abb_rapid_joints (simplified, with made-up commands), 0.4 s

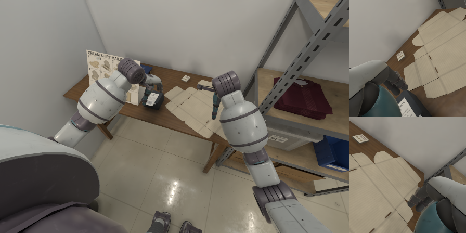R joints 37 12 -36 109 0 -105 39, 638 -38 185, -9 -9 -99, 99 -14 -7, 119, tips 21 -20 148, 30 124 155, 6 125 154. L joints 21 41 -11 116 35 -82 10, 605 334 181, -3 12 -99, -97 24 6, 119, tips 21 21 148, 30 -124 155, 6 -125 154. Torso joints 565. Base. Camera 103 24 756, 56 20 -81, 33 -94 0
T_ROB_R: MoveAbsJ [36.6,11.9,-35.6,109.0,0.4,-104.9,39.5], v10, fine, tool0;
T_ROB_R: g_MoveTo 119.0;
T_ROB_R: Set_thumb [21.3,-20.4,148.0];
T_ROB_R: Set_index [29.8,124.2,154.5];
T_ROB_R: Set_middle [5.7,125.1,154.0];
T_ROB_L: MoveAbsJ [21.1,41.5,-11.5,115.9,35.0,-82.1,9.7], v10, fine, tool0;
T_ROB_L: g_MoveTo 119.0;
T_ROB_L: Set_thumb [21.2,20.5,148.1];
T_ROB_L: Set_index [29.7,-124.2,154.7];
T_ROB_L: Set_middle [5.8,-125.1,154.2];
Set_torso [565.0];
Set_base [0.0,0.0,0.0];

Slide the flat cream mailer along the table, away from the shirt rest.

T_ROB_R: MoveAbsJ [36.2,12.0,-36.0,103.5,-1.4,-102.7,40.8], v150, fine, tool0;
T_ROB_R: g_MoveTo 95.0;
T_ROB_R: Set_thumb [21.1,-4.1,153.3];
T_ROB_R: Set_index [29.7,109.1,154.8];
T_ROB_R: Set_middle [5.8,108.6,154.5];
T_ROB_L: MoveAbsJ [31.7,35.5,-20.8,103.8,31.9,-79.6,2.6], v300, fine, tool0;
T_ROB_L: g_MoveTo 93.9;
T_ROB_L: Set_thumb [21.1,4.1,153.3];
T_ROB_L: Set_index [29.7,-107.9,154.9];
T_ROB_L: Set_middle [5.8,-107.8,154.2];
Set_base [0.0,-0.1,0.0];
